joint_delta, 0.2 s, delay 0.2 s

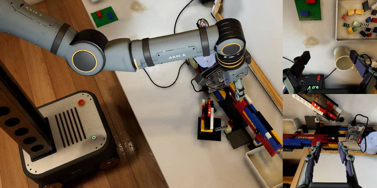R joints 44 33 49 27 -87 -21, 613 -505 155, 20 -1 -98, 0 100 -1, 47. L joints 25 0 89 0 -114 0, 532 217 137, 0 0 -100, 0 100 0, 106. Torso joints 736. Camera 256 -909 907, 12 55 -83, 92 -38 -11

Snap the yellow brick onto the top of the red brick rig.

R495503500501499503483 L500499501498499500500
